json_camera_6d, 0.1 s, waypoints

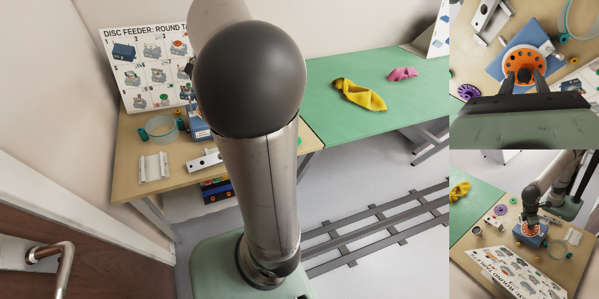R -46 -169 592, 0 62 79, -94 -27 22, 40. Base. Camera 485, 0 -62 -79
{"arm": {"position": [-0.046, -0.169, 0.592], "rotation": [-0.350, 0.739, -0.576, -0.937, -0.274, 0.218], "gripper": 0.040}, "base": [0.000, 0.000, 0.000]}

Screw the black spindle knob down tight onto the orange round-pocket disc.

{"arm": {"position": [-0.046, -0.169, 0.592], "rotation": [-0.205, 0.772, -0.602, -0.979, -0.159, 0.129], "gripper": 0.040}, "base": [0.000, 0.000, 0.000]}
